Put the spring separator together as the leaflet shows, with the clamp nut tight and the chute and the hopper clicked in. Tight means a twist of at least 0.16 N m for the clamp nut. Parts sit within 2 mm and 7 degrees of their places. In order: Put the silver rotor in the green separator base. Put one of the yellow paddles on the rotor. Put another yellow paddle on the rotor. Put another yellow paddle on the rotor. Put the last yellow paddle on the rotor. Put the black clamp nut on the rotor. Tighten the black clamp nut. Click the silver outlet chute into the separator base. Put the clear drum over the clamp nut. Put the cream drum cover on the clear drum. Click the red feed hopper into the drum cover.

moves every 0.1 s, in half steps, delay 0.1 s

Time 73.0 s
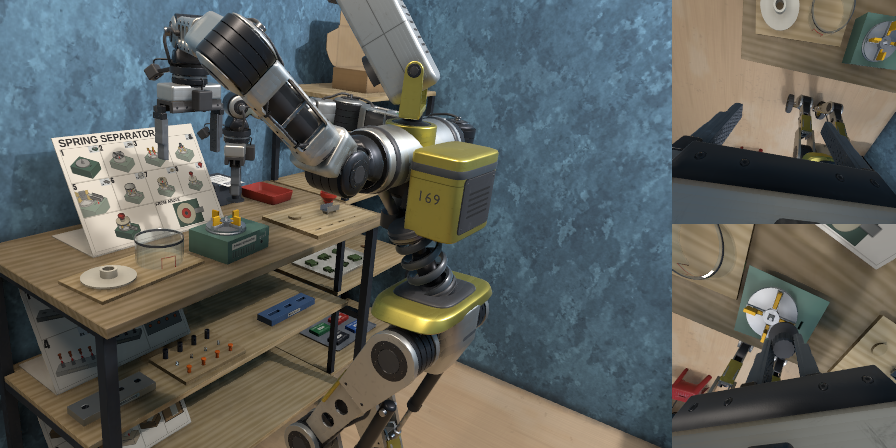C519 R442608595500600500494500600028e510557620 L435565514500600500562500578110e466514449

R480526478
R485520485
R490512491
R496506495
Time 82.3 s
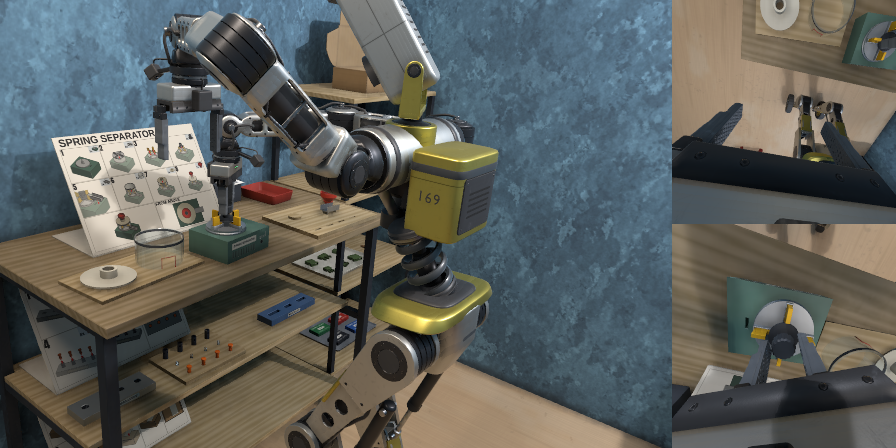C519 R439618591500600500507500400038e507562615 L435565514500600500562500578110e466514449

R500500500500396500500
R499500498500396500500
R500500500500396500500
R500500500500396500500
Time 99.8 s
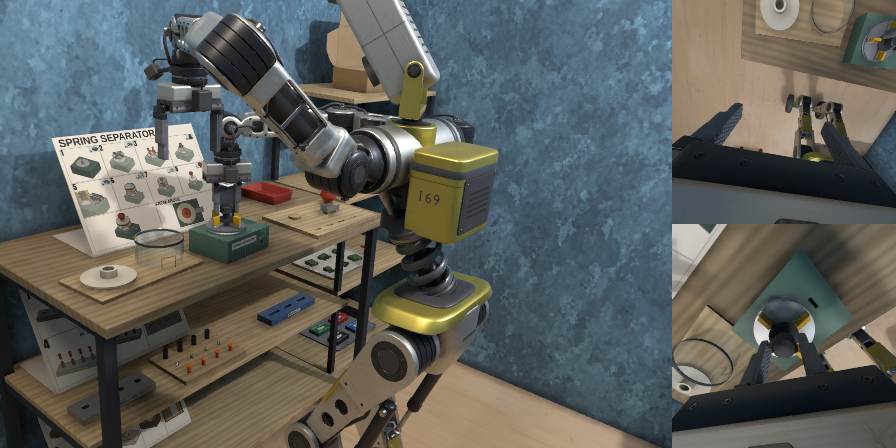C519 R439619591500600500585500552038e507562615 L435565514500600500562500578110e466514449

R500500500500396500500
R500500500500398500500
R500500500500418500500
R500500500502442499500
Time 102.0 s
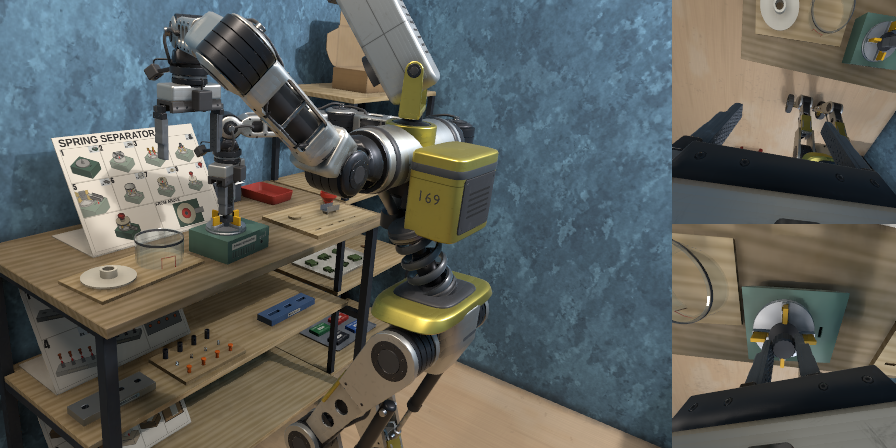C519 R439619591501600500542500591029e507562615 L435565514500600500562500578110e466514449

R499500498500596500500
R499500498501596502500
R499500498500596500500
R499500498500596500500
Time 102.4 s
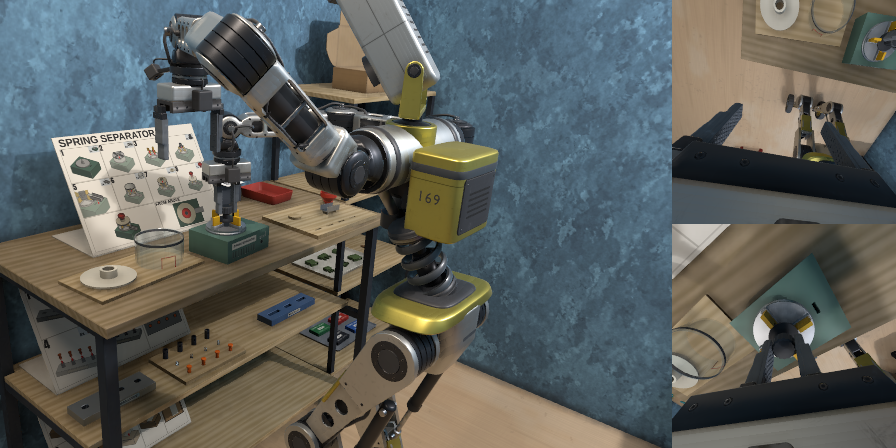C519 R439619591500600500588500548029e507562615 L435565514500600500562500578110e466514449

R499500498500592500500
R499500498500576500500
R499500498501554502500
R499500498500528500500
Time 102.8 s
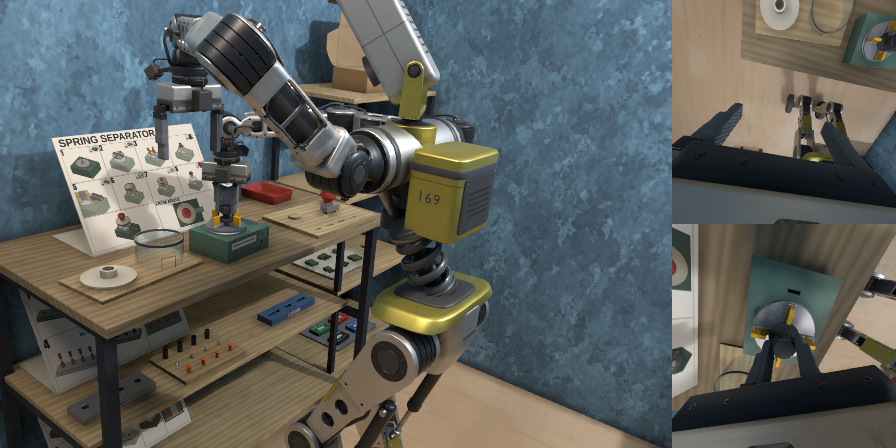C519 R439619591500600500599500484029e507562615 L435565514500600500562500578110e466514449

R499500498500510500500
hold
hold
R500500500500516500500
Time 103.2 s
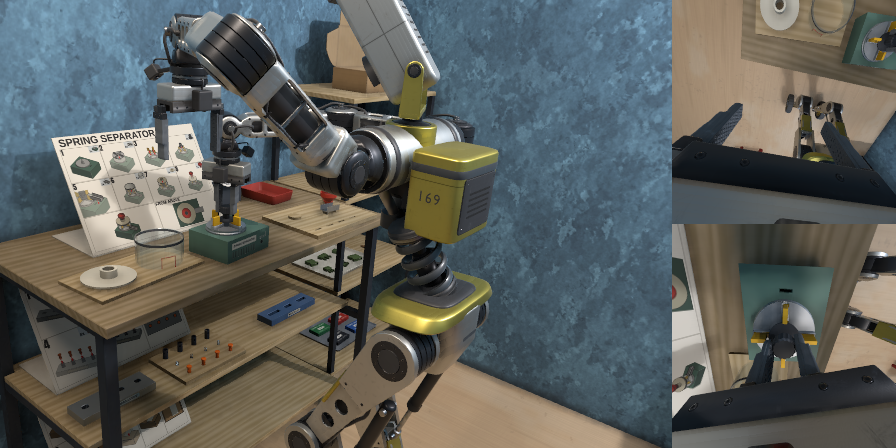C519 R439619591500600500596500471029e507562615 L435565514500600500562500578110e466514449

R500500500500536500500
R502500499500556500500
R501500497500572500500
R499500498500580500500
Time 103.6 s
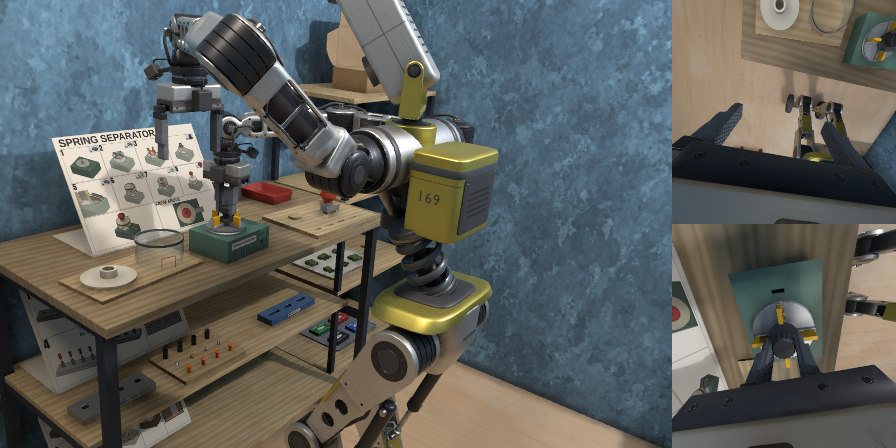C519 R439619591500600500586500448029e507562615 L435565514500600500562500578110e466514449

R499500498500582500500
R499500498500582500500
R501500497501582502500
R501500497501582502500
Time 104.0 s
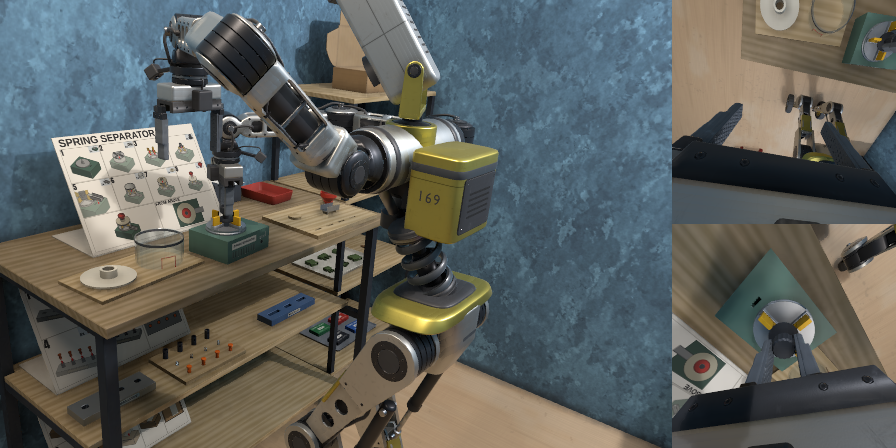C519 R439619591500600500541500409029e507561614 L435565514500600500562500578110e466514449

R501500497500580500500
R501500497500580500500
R501500497500580500500
R501500497500566500500
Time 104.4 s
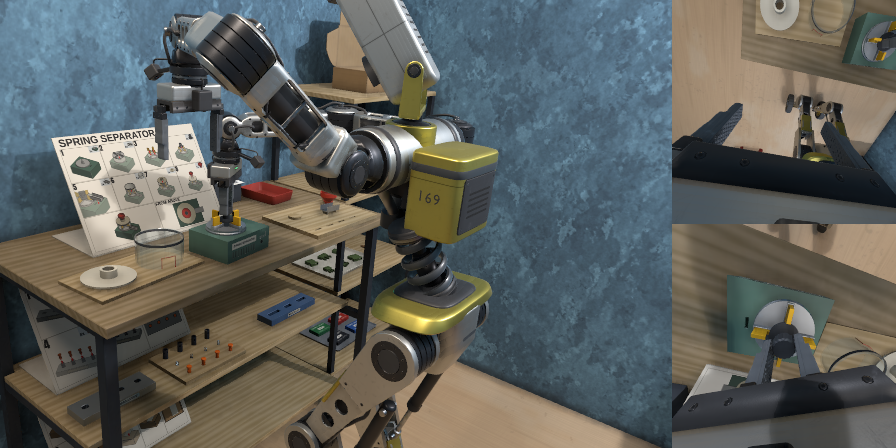C519 R439619591500600500473500404029e507561615 L435565514500600500562500578110e466514449

R501500497500546500500
R501500497500524500500
hold
hold
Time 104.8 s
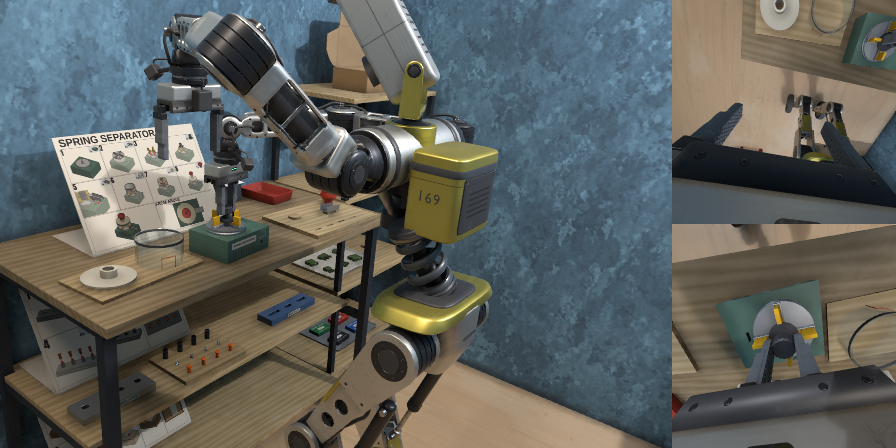C519 R439619591500600500446500416029e507561615 L435565514500600500562500578110e466514449

R501500497500516500500
R501502497500536500500
R501502497500556500500
R501502497500572500500
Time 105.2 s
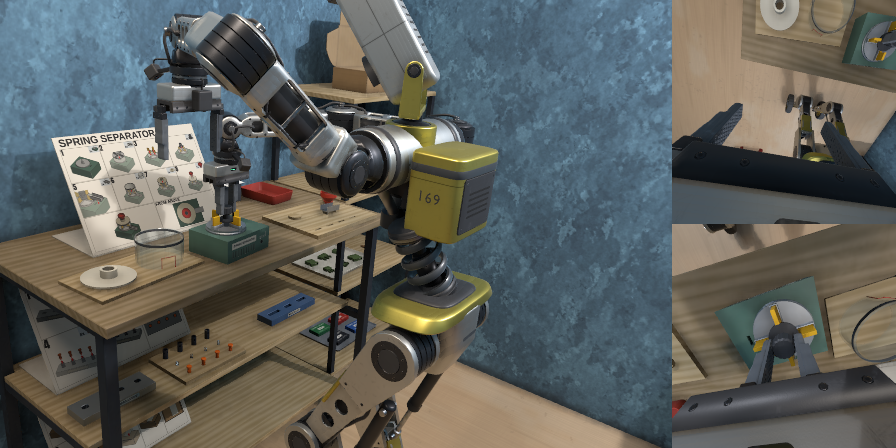C519 R439619591500600501436500423029e507561615 L435565514500600500562500578110e466514449

R501502497500580500500
R501500497498582501500
R501500497498582501500
R500500496500582500500
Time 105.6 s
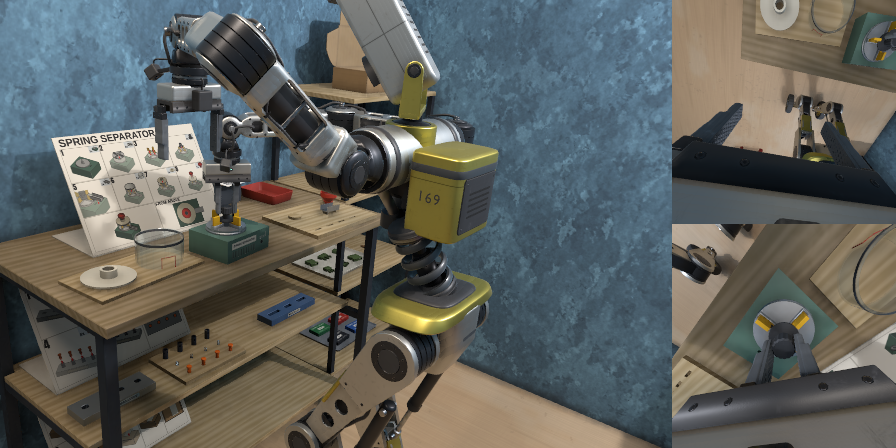C519 R439619591500600501404500471029e507561615 L435565514500600500562500578110e466514449

R501500497500582500500
R501500497498582501500
R499500498498582501500e500508500 Le500498500
R499500498498578501500
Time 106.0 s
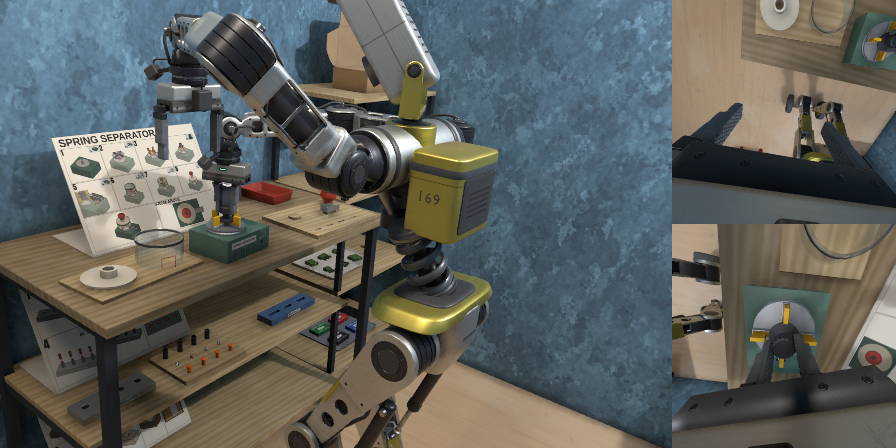C519 R439619591500600501408500539029e507562615 L435565514500600500562500578110e466514449

R499500498500564500500
R499500498500548500500
R499500498498526501500
hold
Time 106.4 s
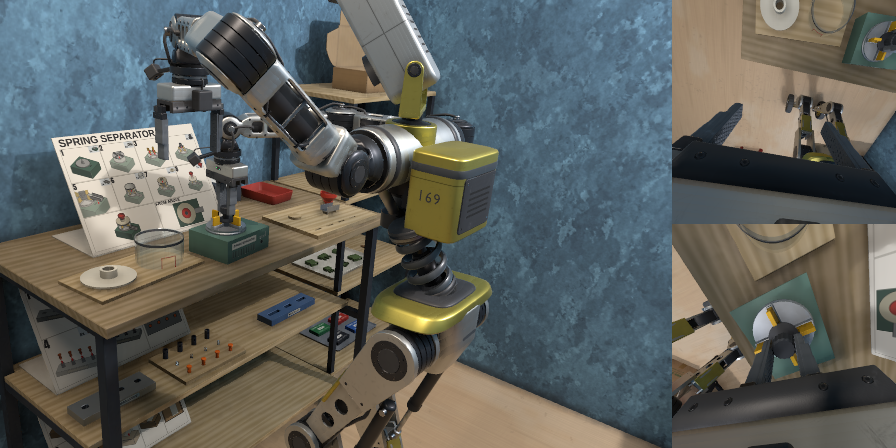C519 R439619591500600501431500572029e507562615 L435565514500600500562500578110e466514449

hold
R499500498500500500515
R499500498500500500510
hold
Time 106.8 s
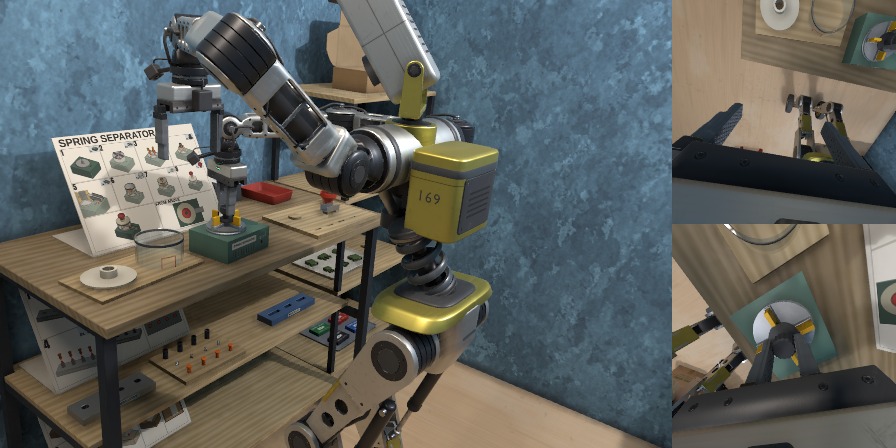C519 R439619591500600500434500575044e507562615 L435565514500600500562500578110e466514449

hold
R501500502500496500500
R500500500500478500500
R500500500500454500500
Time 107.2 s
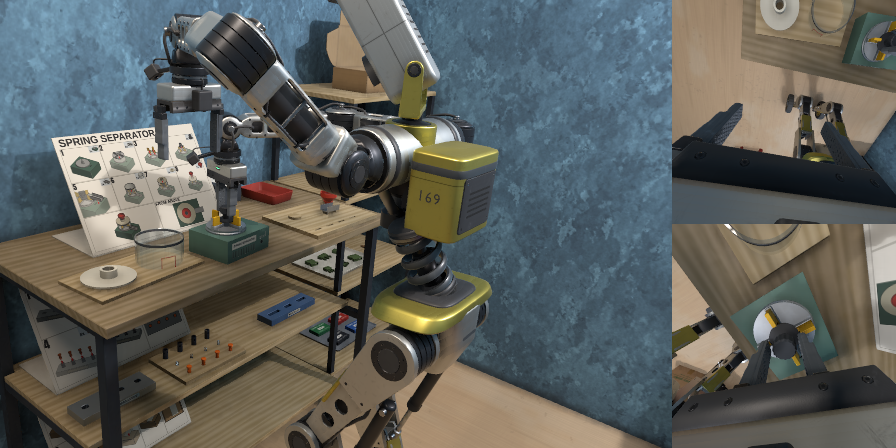C519 R439619591500600500433500574039e507562615 L435565514500600500562500578110e466514449

R500500500500428500500
R500500500500408500500
R500500500500398500500
R500500500500394500500
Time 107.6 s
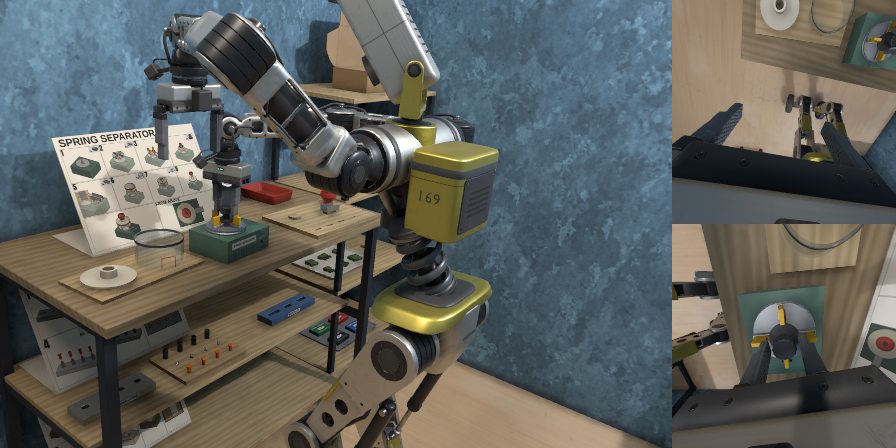C519 R439619591500600500405500533039e507562615 L435565514500600500562500578110e466514449

R500500500500394500500
R500500500500396500500
R500500500500396500500
R500500500500396500500
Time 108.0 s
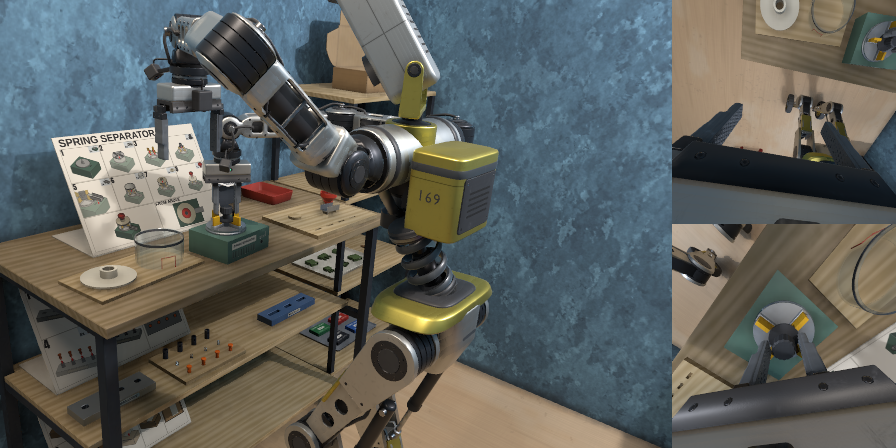C519 R439619591500600500410500456039e507562615 L435565514500600500562500578110e466514449

R501500502500396500500
R501500502500396500500
R500500500500396500500
R500500500500396500500
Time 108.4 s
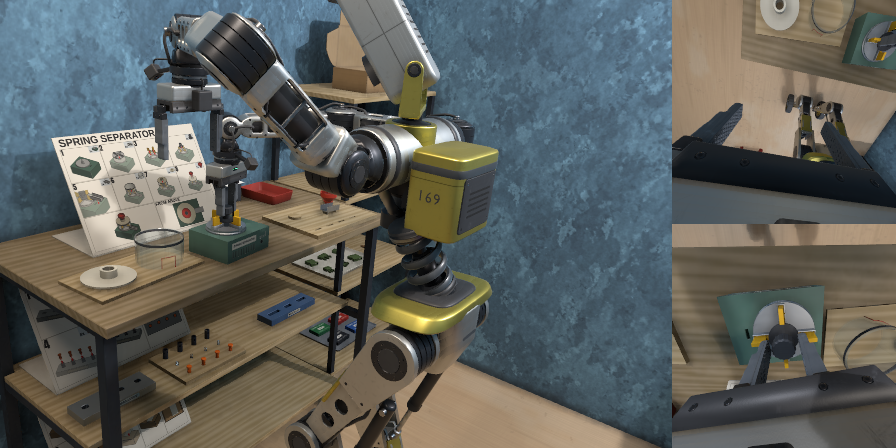C519 R439619591500600500468500405039e507562615 L435565514500600500562500578110e466514449

R500500500500396500500
R500500500500396500500
R500500500500396500500
R500500500500396500500
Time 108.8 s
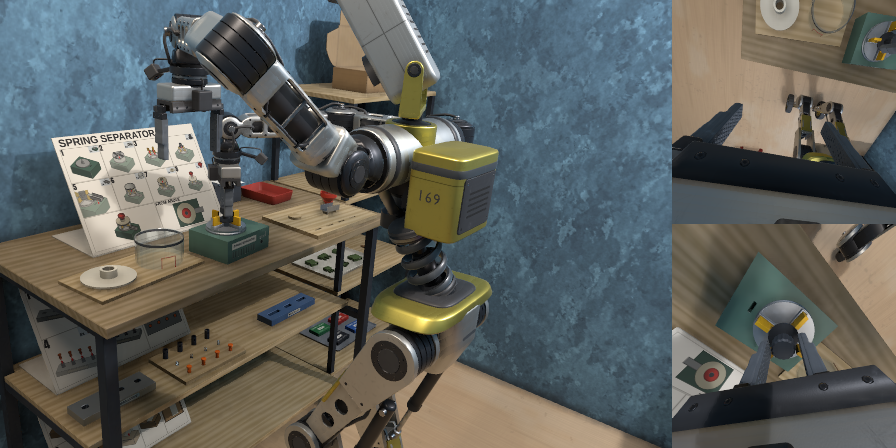C519 R439619591500600500544500410039e507562615 L435565514500600500562500578110e466514449

R500500500500396500500
R500500500500394500500
R500500500500394500500
R500500500500396500500
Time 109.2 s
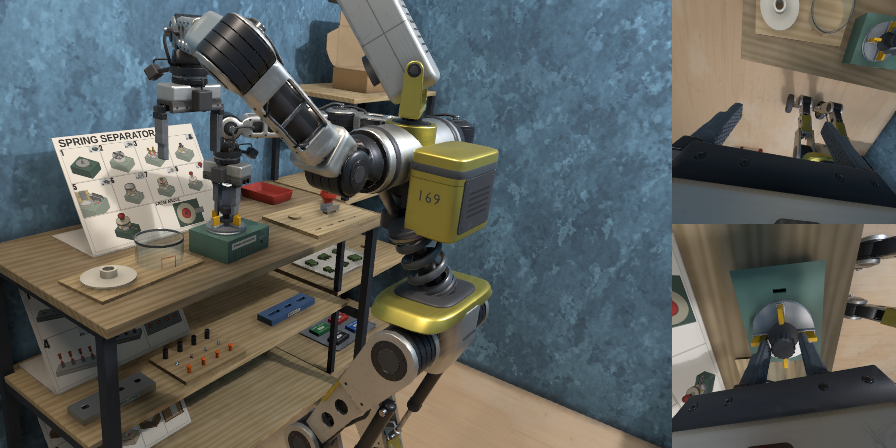C519 R439619591500600500595500468039e507562615 L435565514500600500562500578110e466514449

R499500498500396500500
R499500498500396500500
R500500500500396500500
R500500500500396500500
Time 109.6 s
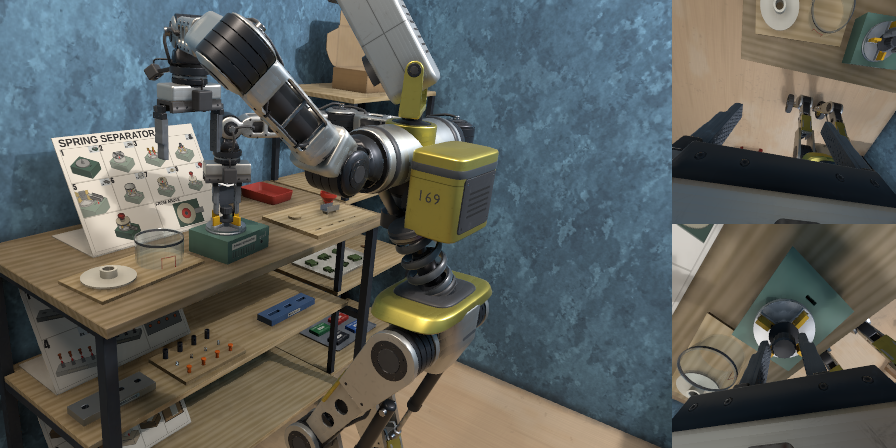C519 R439619591500600500590500544039e507562615 L435565514500600500562500578110e466514449

R500500500500396500500
R500500500500400500500
R500500500502418499500
R502500499502440499500
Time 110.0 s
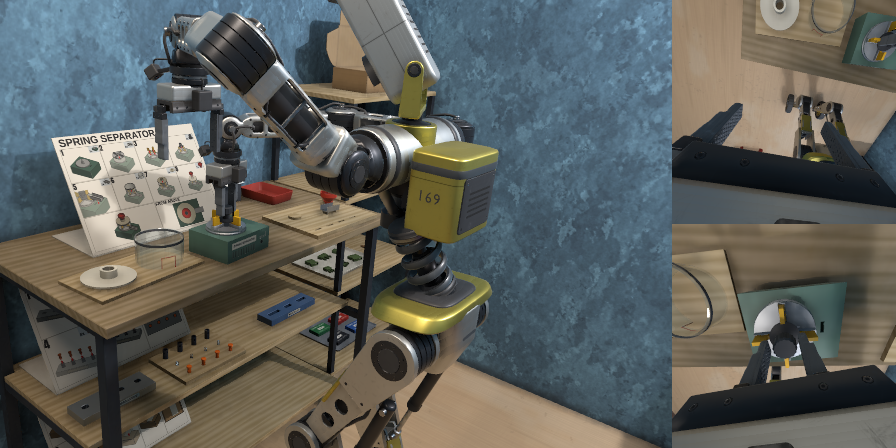C519 R439619591500600500533500594039e507562615 L435565514500600500562500578110e466514449

R500500500500468500500
R501500502500490500500
hold
R500500500500500500495
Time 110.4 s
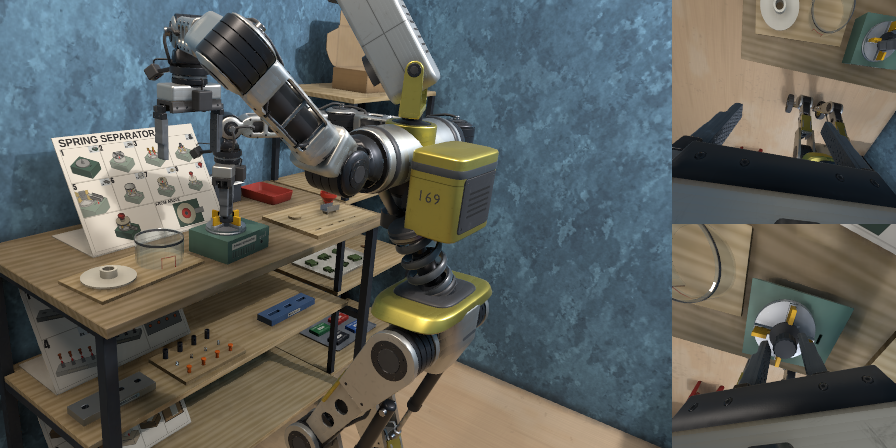C519 R439619591500600500506500600039e507562615 L435565514500600500562500578110e466514449

hold
R500500500500500500495
hold
R499500498500500500495
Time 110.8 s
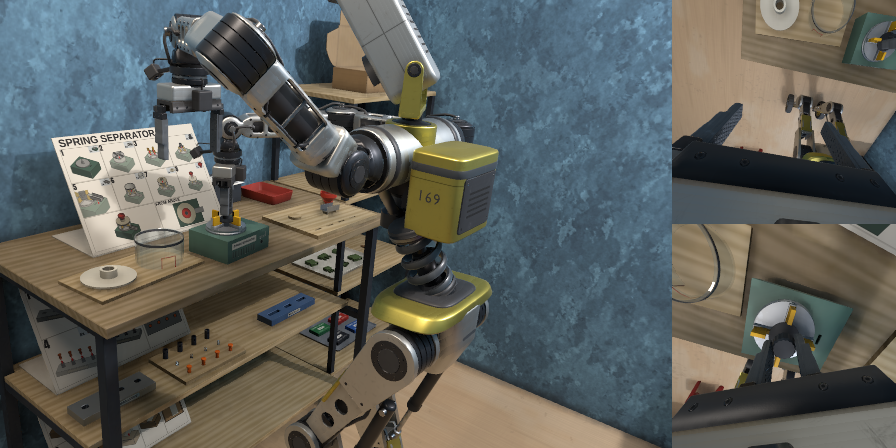C519 R439619591500600500506500600029e507562615 L435565514500600500562500578110e466514449

hold
R501500497500500500495
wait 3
R499500498499518498500
R499500498499540498500
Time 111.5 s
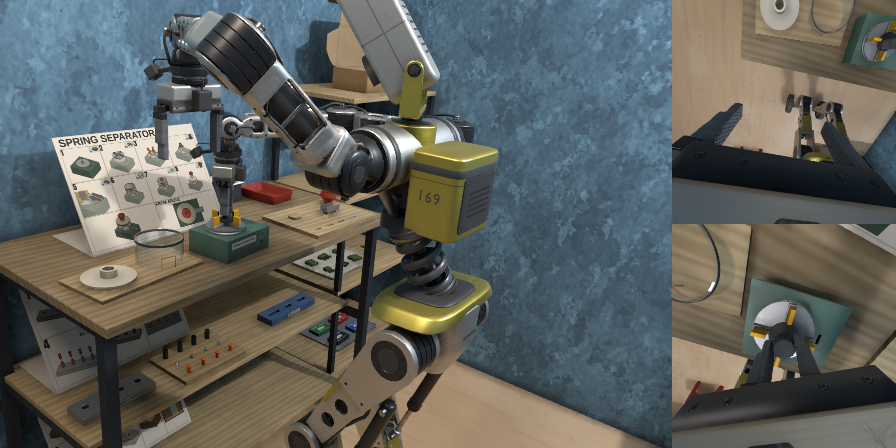C519 R439619591500600500507500600028e507562615 L435565514500600500562500578110e466514449

R499500498500562500500
R499500498500578500500
R499500498500586500500
R499500498501584502500
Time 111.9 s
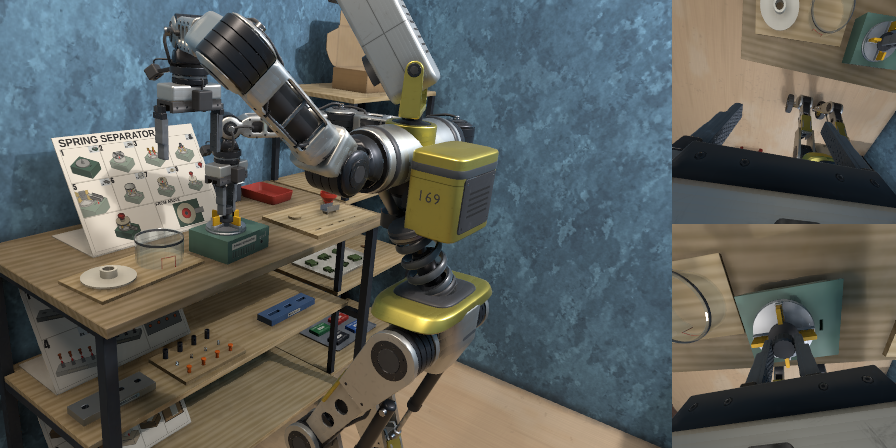C519 R439619591501600500554500584028e507562615 L435565514500600500562500578110e466514449

R500500500501568502500
R500500500500548500500
R500500500500526500500
hold
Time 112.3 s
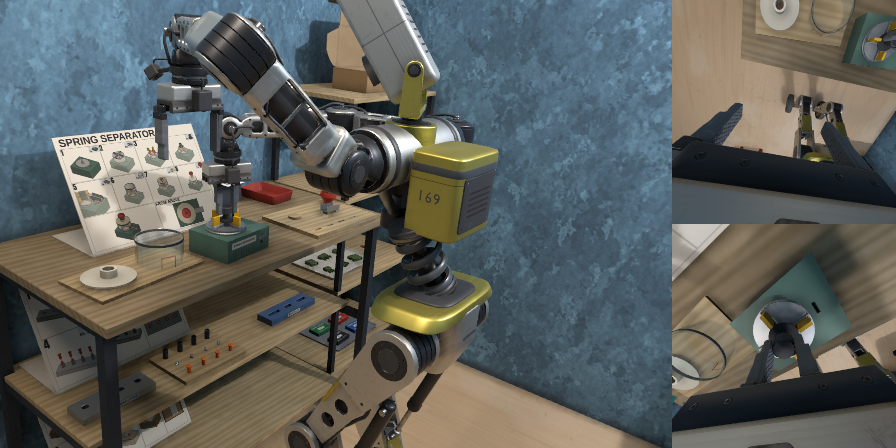C519 R439619591500600500585500553028e507562615 L435565514500600500562500578110e466514449

R500500500500502500500
hold
R500500500500502500500
R500500500500518500500
R500500500500538500500
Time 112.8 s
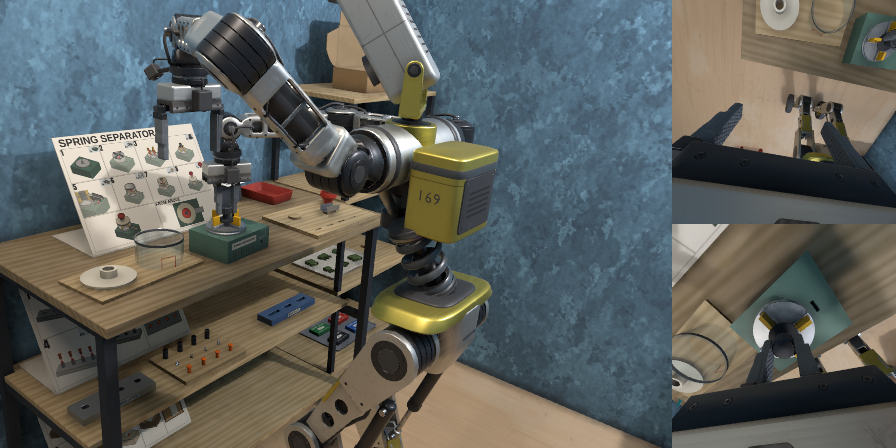C519 R439619591500600500586500551028e507562615 L435565514500600500562500578110e466514449

R500500500500560500500
R500500500500576500500
R500500500500584500500
R500500500500584500500
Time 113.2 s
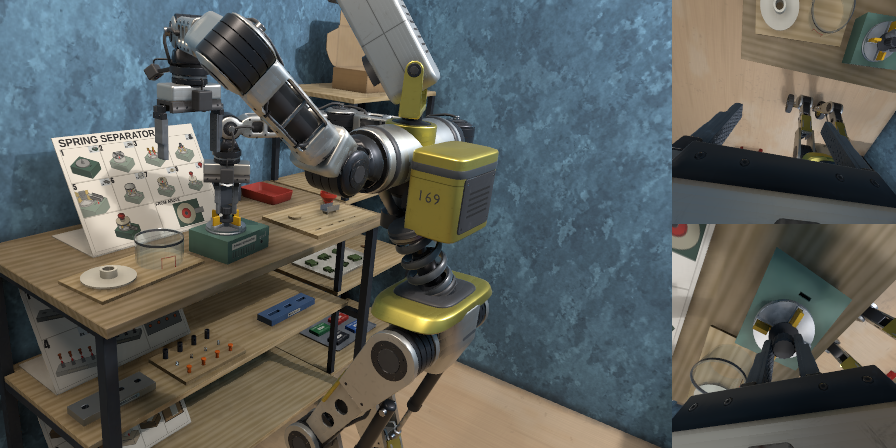C519 R439619591500600500600500503028e507562615 L435565514500600500562500578110e466514449

R500500500500570500500
R500500500500550500500
R500500500500526500500
hold
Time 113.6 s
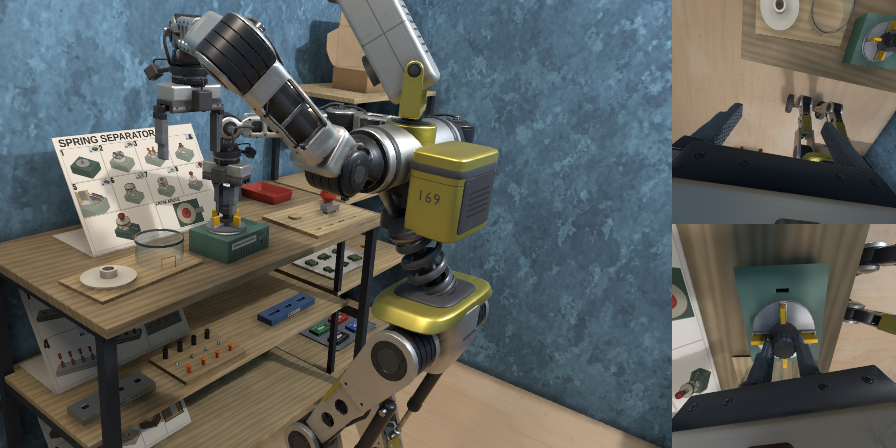C519 R439619591500600500591500458028e507562615 L435565514500600500562500578110e466514449

hold
R502500499500518500500
R502500499500540500500
R502500499500560500500
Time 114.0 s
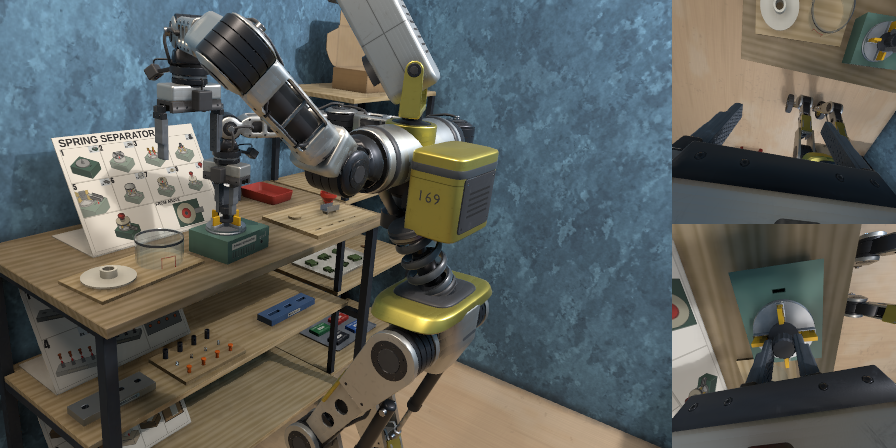C519 R439619591500600500588500453028e507562615 L435565514500600500562500578110e466514449

R502500499500576500500
R502500499500586500500
R502500499500584500500
R502500499500570500500
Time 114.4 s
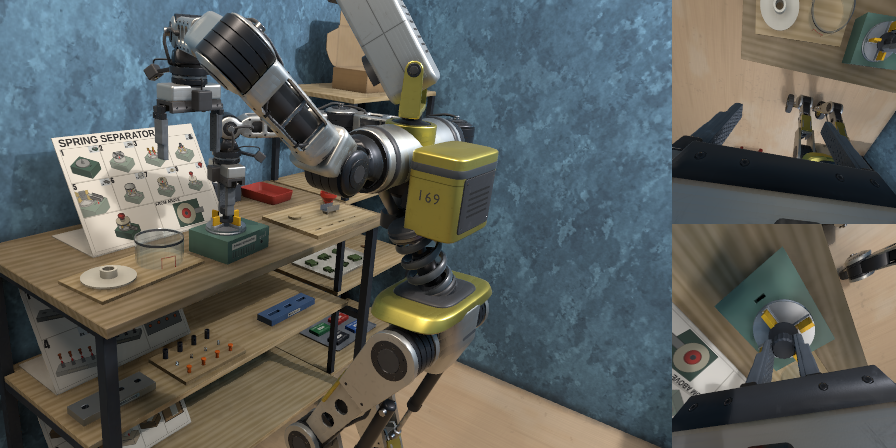C519 R439619591500600500545500411028e507562615 L435565514500600500562500578110e466514449

R502498499500550500500
R501498497500528500500
hold
hold
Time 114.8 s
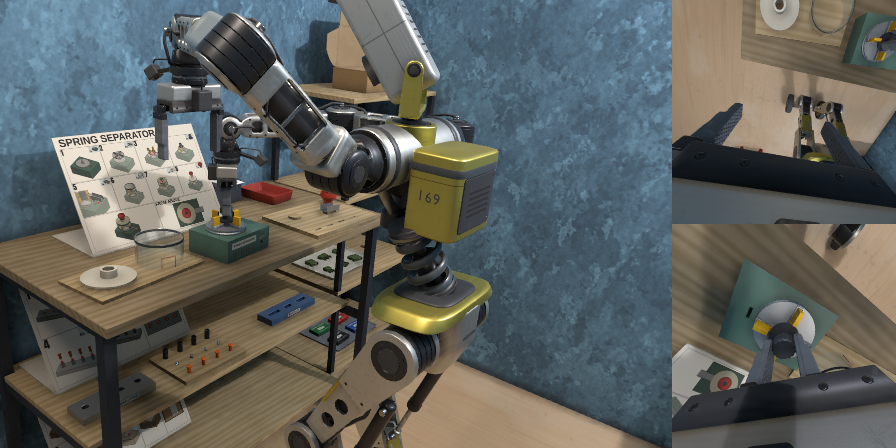C519 R439619591500600500516500401029e507561615 L435565514500600500562500578110e466514449

R499500498500510500500
R501498497500522500500
R501498497500534500500
R501498497500544500500
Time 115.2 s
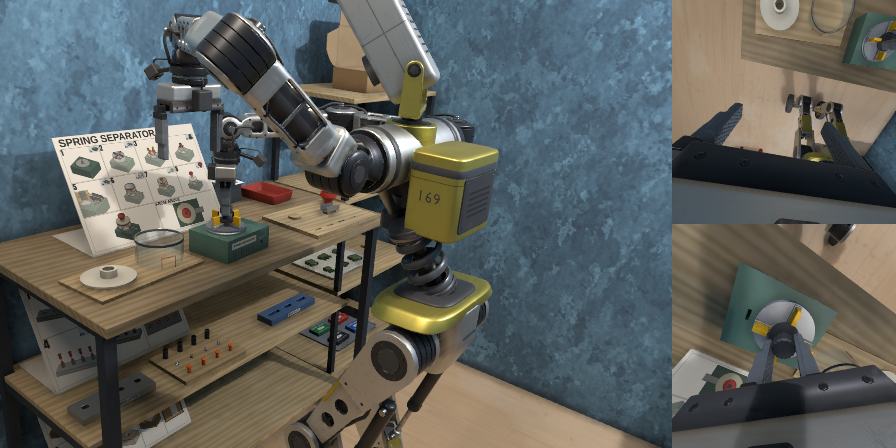C519 R439619591500600500508500400029e507561615 L435565514500600500562500578110e466514449

R501500497500548500500
R501500497500546500500
R501500497498538501500
R501500497498528501500
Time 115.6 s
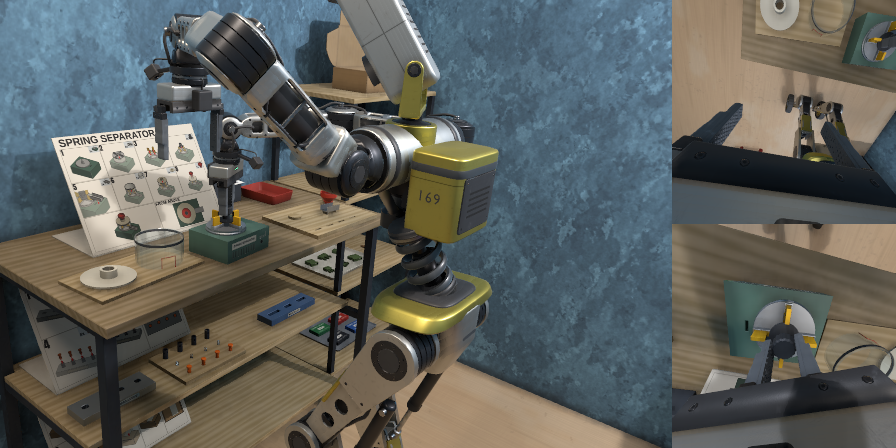C519 R439619591500600501473500404030e507561615 L435565514500600500562500578110e466514449

R499500498500516500500
hold
hold
R499500498500506500500
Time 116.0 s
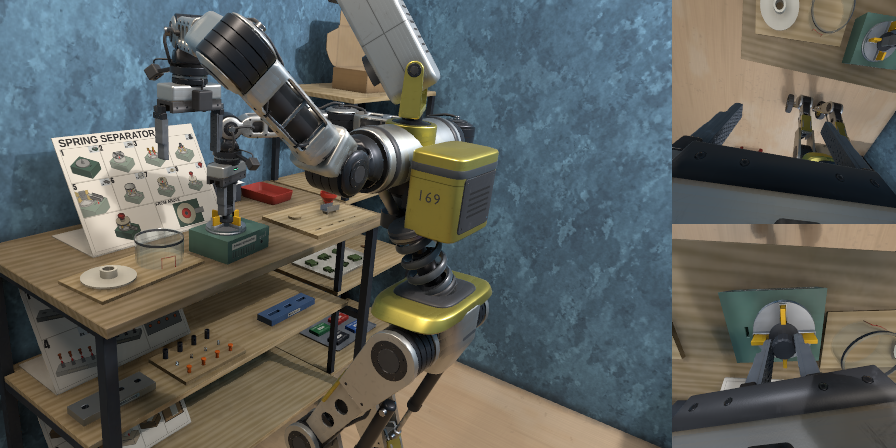C519 R439619591500600500464500407029e507561615 L435565514500600500562500578110e466514449

R499500498500510500500
R501500497500516500500
R501498497500520500500
R499498498498518501500
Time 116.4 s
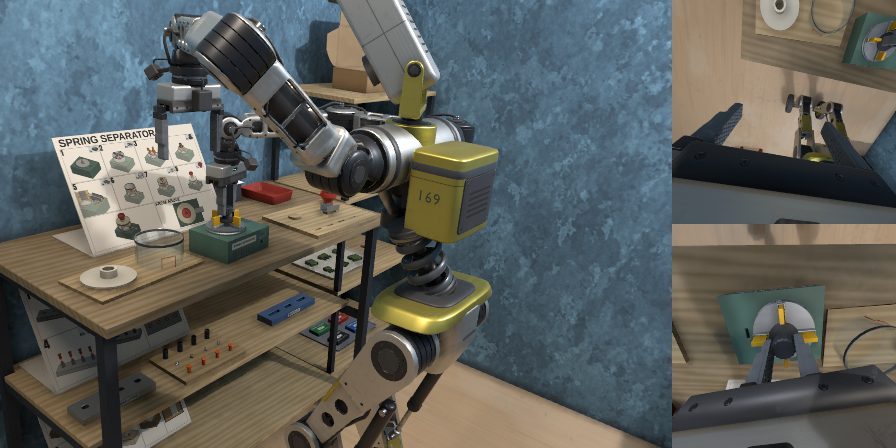C519 R439619591500600501457500410029e507561615 L435565514500600500562500578110e466514449

R497498499498514501500
R499500498500508500500
hold
hold
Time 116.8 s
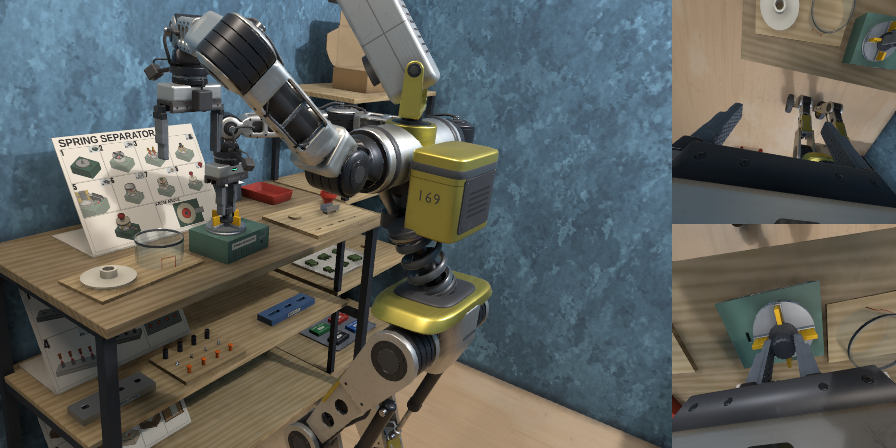C519 R439619591500600500449500414029e507561615 L435565514500600500562500578110e466514449

R499500498500506500490
R499500498500512500500
R499500498500518500500
R501498497500522500500
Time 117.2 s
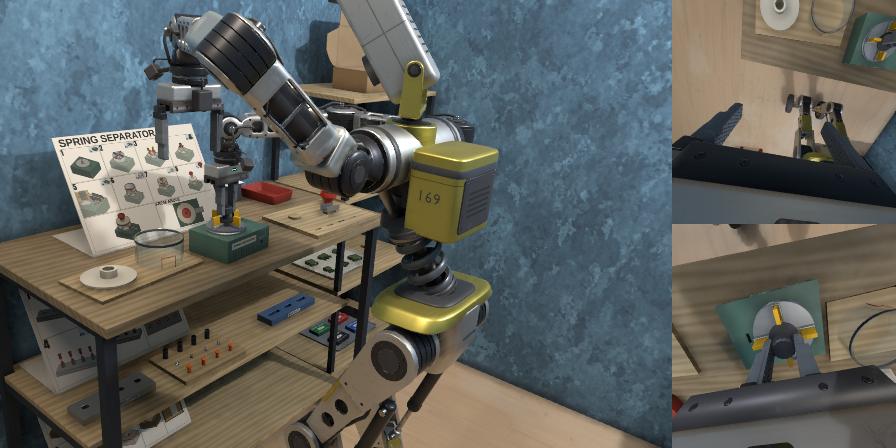C519 R439619591500600500445500417028e507561615 L435565514500600500562500578110e466514449

R501498497500526500500
R499498498500528500500
R500498500500526500500
R500498500498524501500
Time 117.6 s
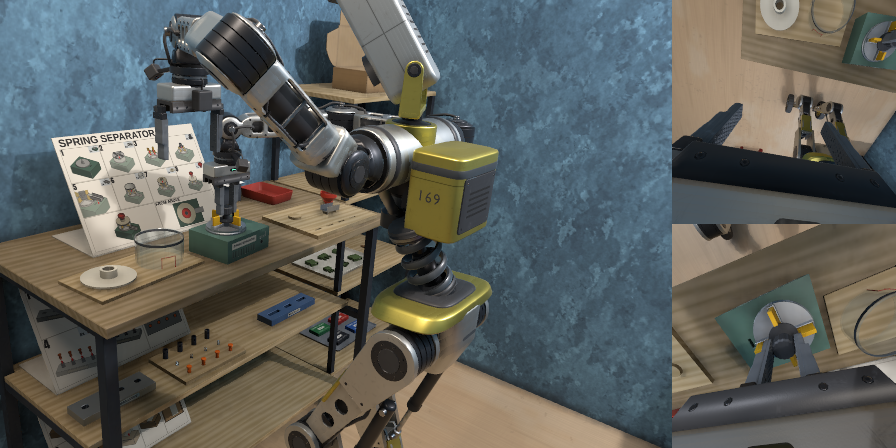C519 R439619591500600501431500427029e507561615 L435565514500600500562500578110e466514449

R500498500498522501500
R500498500500516500500
R500498500500510500500
hold
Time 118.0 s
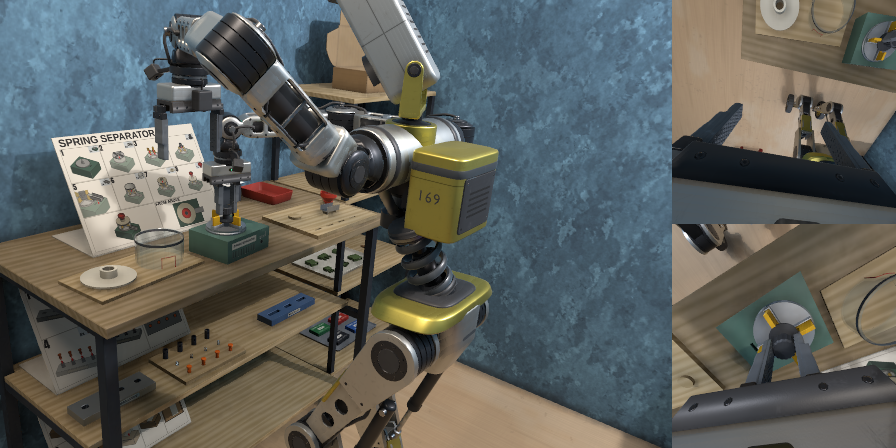C519 R439619591500600500423500436029e507561615 L435565514500600500562500578110e466514449

hold
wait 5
R500496500500502500514
R500496500500502500511
hold
